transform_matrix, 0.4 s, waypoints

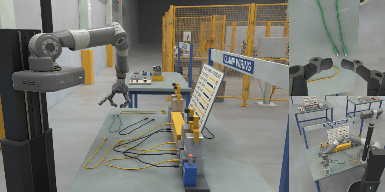R 76 645 919, -11 -3 -99, -96 -25 11, 18, tips 0 -22 158, 30 125 157, 0 19 160, -30 124 157. Base. Camera 933 -948 1409, -37 90 -22, 92 38 0
matrix: 0.250 -0.963 -0.106 0.076 -0.968 -0.248 -0.029 0.645 0.002 0.110 -0.994 0.919; gripper: 0.018; thumb: 0.000 -0.022 0.158; index: 0.030 0.125 0.157; middle: 0.000 0.019 0.160; ring: -0.030 0.124 0.157
base: 0.000 0.000 0.000

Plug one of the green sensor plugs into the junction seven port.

matrix: 0.472 -0.881 -0.047 0.080 -0.882 -0.471 -0.020 0.634 -0.004 0.051 -0.999 0.895; index: 0.030 0.125 0.156; ring: -0.030 0.124 0.158
